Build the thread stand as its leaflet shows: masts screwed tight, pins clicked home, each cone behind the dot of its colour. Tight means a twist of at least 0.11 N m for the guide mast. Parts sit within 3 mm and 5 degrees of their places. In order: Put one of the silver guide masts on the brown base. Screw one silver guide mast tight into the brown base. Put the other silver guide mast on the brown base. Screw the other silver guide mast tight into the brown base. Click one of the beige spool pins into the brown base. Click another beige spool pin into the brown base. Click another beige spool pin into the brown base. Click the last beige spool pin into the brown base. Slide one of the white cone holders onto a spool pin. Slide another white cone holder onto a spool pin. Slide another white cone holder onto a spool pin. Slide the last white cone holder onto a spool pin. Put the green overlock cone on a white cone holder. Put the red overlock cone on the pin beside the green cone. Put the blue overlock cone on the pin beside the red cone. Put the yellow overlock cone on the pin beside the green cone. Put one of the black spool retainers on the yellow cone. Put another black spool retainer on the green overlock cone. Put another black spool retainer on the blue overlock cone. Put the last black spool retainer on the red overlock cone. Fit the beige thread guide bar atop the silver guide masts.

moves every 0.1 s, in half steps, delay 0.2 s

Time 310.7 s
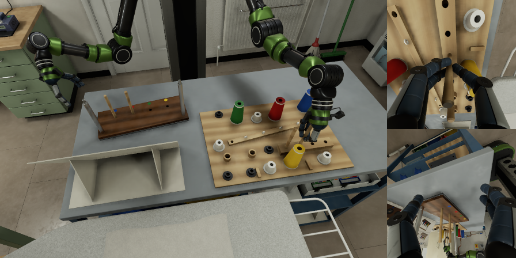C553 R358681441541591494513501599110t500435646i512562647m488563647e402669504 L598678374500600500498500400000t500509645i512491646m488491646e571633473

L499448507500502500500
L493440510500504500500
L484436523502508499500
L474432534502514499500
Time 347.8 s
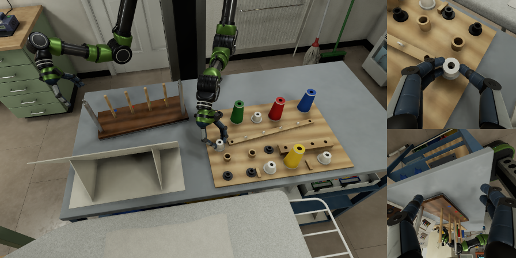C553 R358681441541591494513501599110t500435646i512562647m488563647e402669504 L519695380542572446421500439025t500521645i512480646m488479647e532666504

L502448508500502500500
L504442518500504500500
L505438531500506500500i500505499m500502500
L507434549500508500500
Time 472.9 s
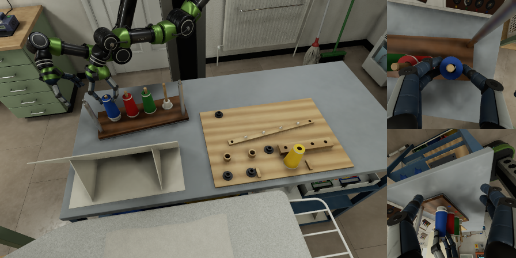C553 R358681441541591494513501599110t500435646i512562647m488563647e402669504 L404673420512590458402503478032t500525645i512476646m488475647e482635501

L502510504
L501506502
hold
hold
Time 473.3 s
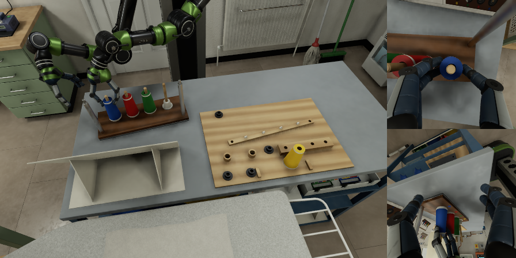C553 R358681441541591494513501599110t500435646i512562647m488563647e402669504 L404675420512590458402503478032t500525645i512476646m488475647e483636501

hold
L502500504
L502502504t500491498i500507498m500509498
Lt500497499i500503499m500503499
Lt500501500i500499500m500499500
Lt500502500i500498500m500498500
Lt500503500i500497500m500497500
Lt500504500i500496500m500496500
Lt500507500i500493500m500493500
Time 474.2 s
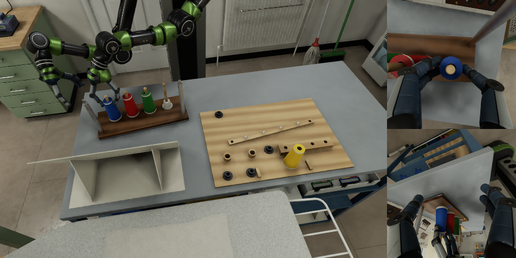C553 R358681441541591494513501599110t500435646i512562647m488563647e402669504 L404675420512590458402503478037t500527645i512473646m488472647e483636501

Lm500496500
hold
Li500499500
hold
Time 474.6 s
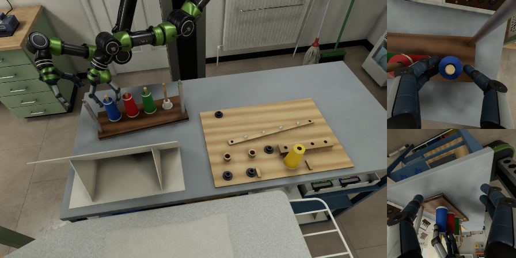C553 R358681441541591494513501599110t500435646i512562647m488563647e402669504 L404676420512590458402503478049t500533645i512468646m488467647e483636501

hold
L503492503t500502500i500498500m500498500
L503484503t500503500i500497500m500497500
L502466505
L502452505
L503444507498500501500
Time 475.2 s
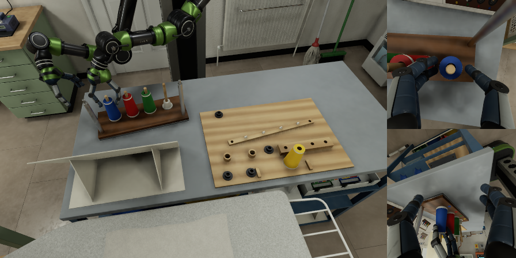C553 R358681441541591494513501599110t500435646i512562647m488563647e402669504 L404674420512590458402503478053t500536645i512465646m488465647e483636501

L506444508496500500500
L509442509494500501500
L511438510494500501500
L518436511492500502500
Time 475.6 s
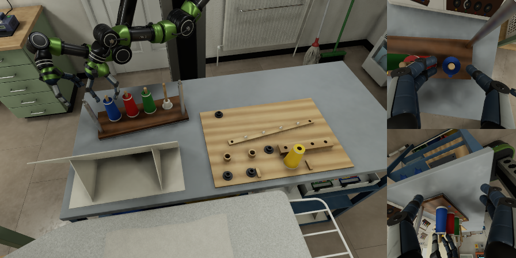C553 R358681441541591494513501599110t500435646i512562647m488563647e402669504 L405665421511589457402502478055t500537645i512464646m488464647e482636501

L528438514491498500500
L548450518
L567462522496496500500t500501500i500499500m500499500
L594476527
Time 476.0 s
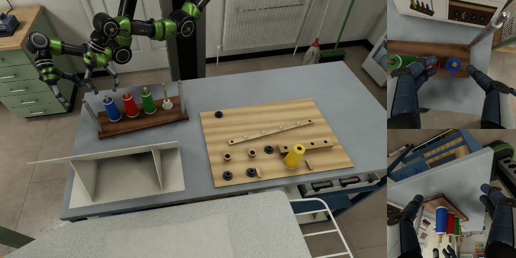C553 R358681441541591494513501599110t500435646i512562647m488563647e402669504 L408656423511588453402500478055t500537645i512464646m488464647e483638503

L612488533498494501500
L626494535499494498500t500501500i500499500m500499500
L630496535499492498500m500499500
L632496534501492497500
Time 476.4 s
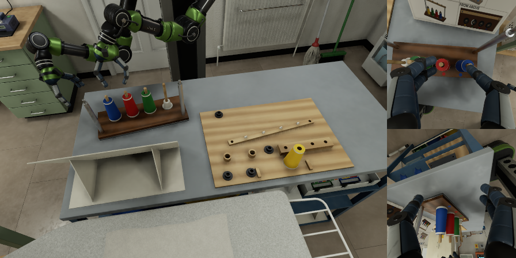C553 R358681441541591494513501599110t500435646i512562647m488563647e402669504 L422652427511587452403499476057t500537645i512464646m488464647e492650506

L634498533502492499500t500501500i500499500m500499500
L636498533502492499500m500499500
L638500532t500501500i500499500
L638500534501492497500i500499500m500499500
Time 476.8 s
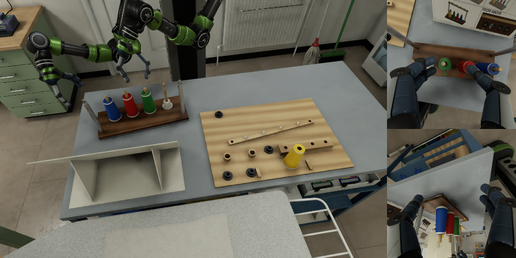C553 R358681441541591494513501599110t500435646i512562647m488563647e402669504 L444651432513587452404499472058t500538645i512463646m488463647e503660510

L638500534t500501500i500499500m500499500
L637498534499492498500
L637498534500492500500t500501500i500499500m500499500
L637498530500492500500m500499500
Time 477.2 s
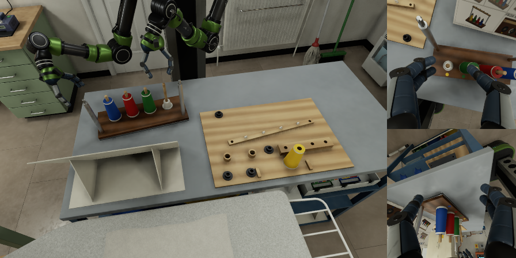C553 R358681441541591494513501599110t500435646i512562647m488563647e402669504 L469651438515587453405500469060t500539645i512462646m488462647e515667515

L637500521502492499500t500501500i500498500m500498500
L633500497501490497500
L628500472501488497500t500501500
L623500452501488497500t500501500
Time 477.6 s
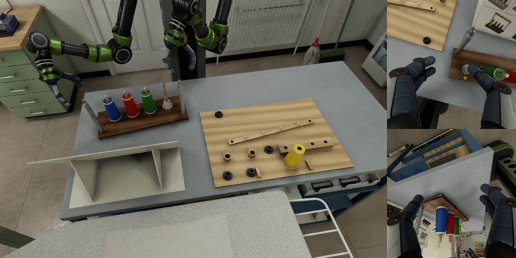C553 R358681441541591494513501599110t500435646i512562647m488563647e402669504 L489651442517587453406499465061t500540645i512461646m488461647e526672519

L622502444502486499500t500502500i500499500m500499500
L620502441500486500500
L619500439500486500500i500499500m500499500
L616500436499486498500
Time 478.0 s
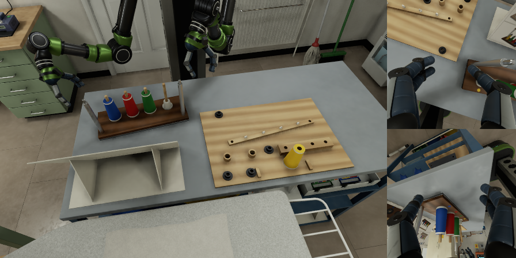C553 R358681441541591494513501599110t500435646i512562647m488563647e402669504 L512652433521587456409500458064t500541645i512460646m488460647e533672515

L612500431499488498500
L606508425499488498500
L602512416498490501500
L599520409498490501500
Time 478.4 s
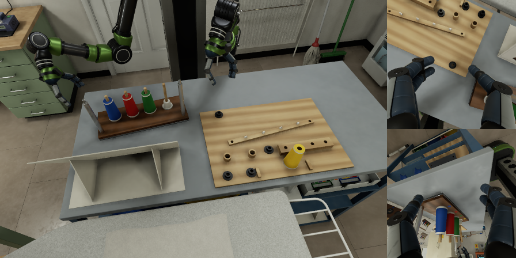C553 R358681441541591494513501599110t500435646i512562647m488563647e402669504 L528652424524587457412501452065t500542645i512460646m488460647e540670509

L596522403498492501500
L596526401499492498500
L595524400499494498500
L593522400497494499500
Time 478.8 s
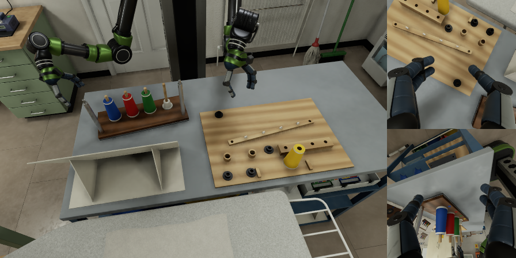C553 R358681441541591494513501599110t500435646i512562647m488563647e402669504 L547656406526587459415500447065t500542645i512460646m488460647e546666502

L591520401498494501500
L591520401498492501500
L589518402
L588518403497494499500
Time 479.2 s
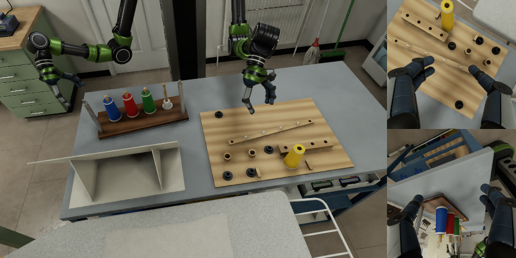C553 R358681441541591494513501599110t500435646i512562647m488563647e402669504 L560659391528587460417500444065t500542645i512460646m488460647e552659493

L585516406497494499500
L576516412497494499500
L570516422497494499500
L558524434
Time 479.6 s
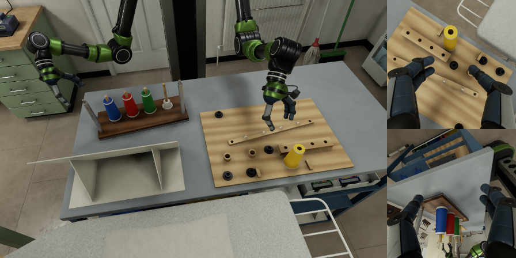C553 R358681441541591494513501599110t500435646i512562647m488563647e402669504 L577663373530587461420501441065t500542645i512460646m488460647e559650483

L546536446
L531546462498498501500
L521552473
L514550483
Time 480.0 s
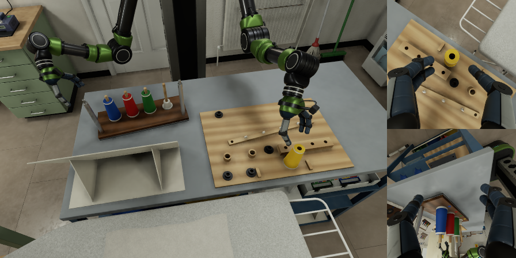C553 R358681441541591494513501599110t500435646i512562647m488563647e402669504 L585669363530587461421500439065t500542645i512460646m488460647e563642477

L512546488
L508538494
L504532500
L501522502
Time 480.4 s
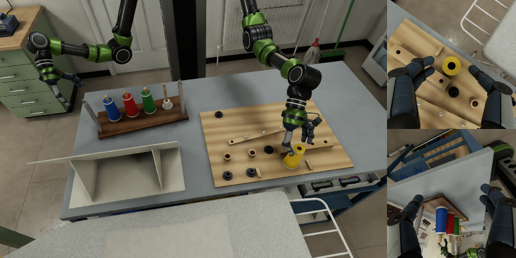C553 R358681441541591494513501599110t500435646i512562647m488563647e402669504 L587677360530587461421500439065t500542645i512460646m488460647e564640476

L501514502
L501506502
hold
hold
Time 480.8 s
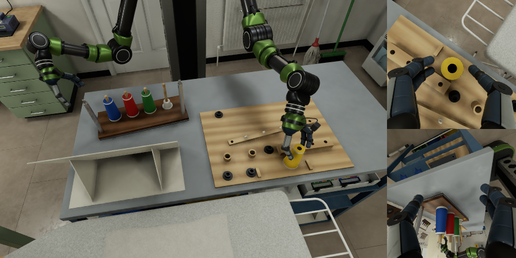C553 R358681441541591494513501599110t500435646i512562647m488563647e402669504 L587680360530587461421500439065t500542645i512460646m488460647e563641476

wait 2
L500498504t500495500i500505500m500505500
hold
Lt500495500m500505500
L500498504t500495500i500505500m500505500
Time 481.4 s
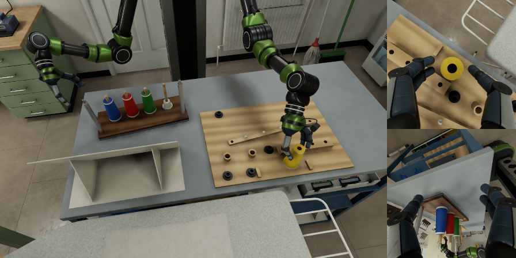C553 R358681441541591494513501599110t500435646i512562647m488563647e402669504 L587680360530587461421500439057t500538645i512463646m488463647e563641477

Lt500495500i500505500m500505500
Lt500495500m500505500
Lt500495500i500505500m500505500
Lt500495500i500505500m500505500
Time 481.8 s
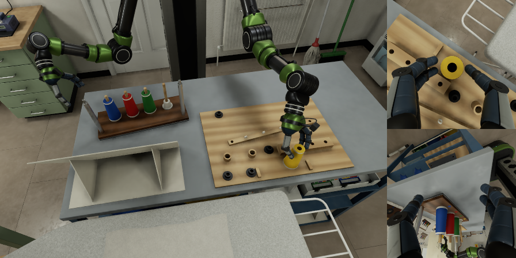C553 R358681441541591494513501599110t500435646i512562647m488563647e402669504 L587680360530587461421500439048t500533645i512468646m488468647e563641477

Lt500495500m500505500
Lt500495500i500505500m500505500
Lt500495500i500504500m500505500
Lt500501500i500504500m500501500
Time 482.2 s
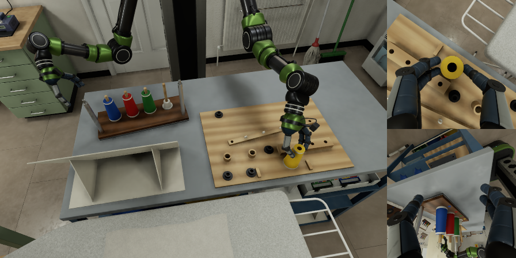C553 R358681441541591494513501599110t500435646i512562647m488563647e402669504 L587680360530587461421500439038t500528645i512473646m488473647e563641477

L502488504t500501500i500504500
L502476504t500497499i500501500m500503499
L502460504t500490497i500503499m500506498
L500446504t500488497i500504499m500508498
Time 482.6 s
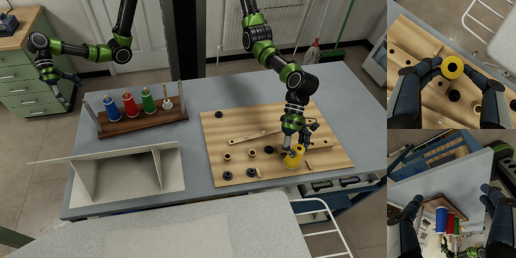C553 R358681441541591494513501599110t500435646i512562647m488563647e402669504 L587679360530587461421500439036t500528646i512476647m488474647e563641477

L499438507i500507498m500508498
L494434511t500490498i500508498m500510498
L485438525500502500500t500489497i500509497m500511497
L473444541500504500500i500509497m500512497
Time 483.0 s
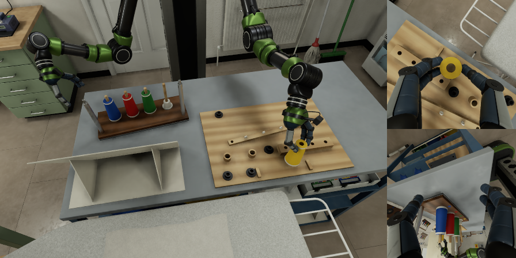C553 R358681441541591494513501599110t500435646i512562647m488563647e402669504 L586668361530587461421500439032t500525645i512476646m488474647e563640476

L459454560500506500500
L448460574500508500500
L442464584502510499500
L438464590502510499500
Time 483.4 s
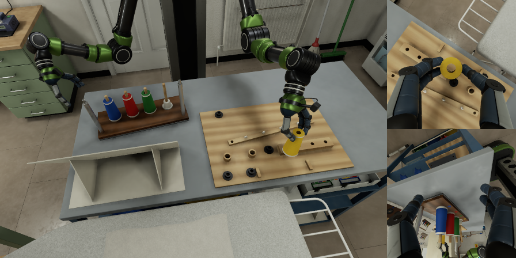C553 R358681441541591494513501599110t500435646i512562647m488563647e402669504 L581662369529587459419500441032t500525645i512477646m488475647e561646480

L436466591502510499500
L435468589500510500500
L432470588501510502500
L432470588501510502500
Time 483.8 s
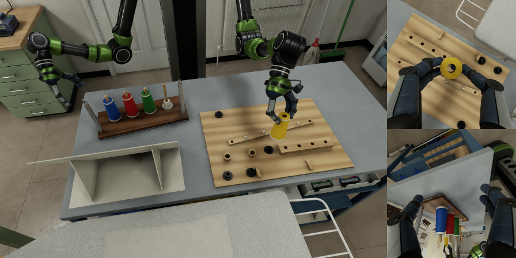C553 R358681441541591494513501599110t500435646i512562647m488563647e402669504 L568655385527586458415500447032t500525645i512477646m488475647e556655488

L434470587501510502500
L433470585502510499500
L430470583502510499500
L425472576500510500500
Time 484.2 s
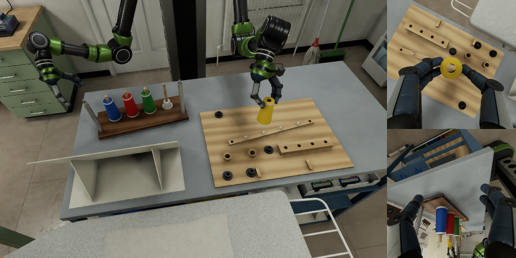C553 R358681441541591494513501599110t500435646i512562647m488563647e402669504 L557650398525586456413500451032t500525645i512477646m488475647e552660494

L419474572500510500500
L413476570500510500500
L412476571500510500500
L412476573498510501500
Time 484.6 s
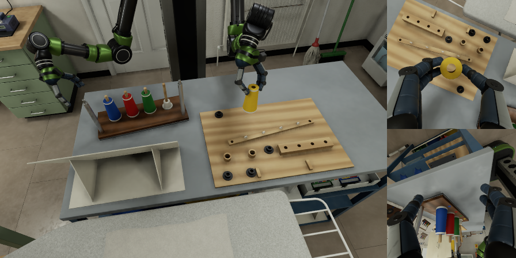C553 R358681441541591494513501599110t500435646i512562647m488563647e402669504 L545647409523586455410500456032t500525645i512477646m488475647e547664498

L415478574498510501500
L415476574498510501500
L415478574500510500500
L414476572500510500500
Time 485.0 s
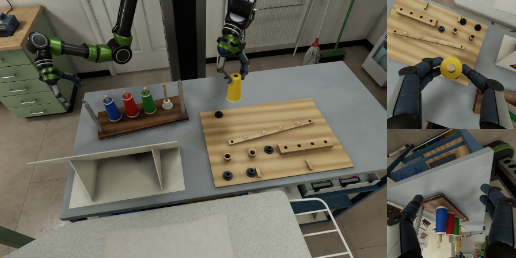C553 R358681441541591494513501599110t500435646i512562647m488563647e402669504 L530643420520586452408500461032t500525645i512477646m488475647e540666503

L416476571500510500500
L418476570500510500500
L415478565500510500500
L411480556500510500500
